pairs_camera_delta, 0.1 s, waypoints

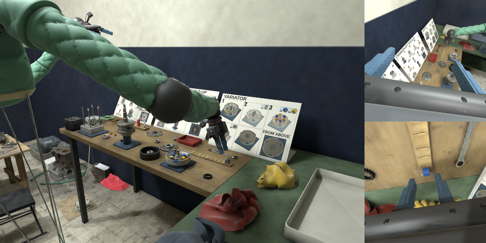R 189 129 1120, 30 95 8, 57 -24 78, 36. L -481 -542 1513, 90 37 -22, -37 41 -83, 110. Base. Camera 534, -1 -95 -30

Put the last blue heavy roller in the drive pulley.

R: position x=+3 y=+2 z=+0 rotation rx=+0.1 ry=+0.7 rz=-0.4 grip=-1 | L: position x=-1 y=+0 z=+0 rotation rx=+0.0 ry=+0.0 rz=-0.1 | base forward=+0 left=+0 turn_left=+0.0
